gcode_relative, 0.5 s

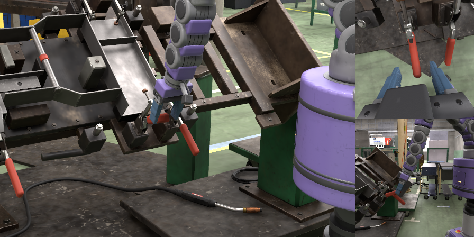R 585 -15 805, 38 -18 -91, -41 -91 1, 63. Camera -282 1381 1314, 48 -82 -30, -86 -51 2

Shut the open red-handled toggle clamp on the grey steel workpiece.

G91 G1 X13.6 Y-5.3 Z-29.9
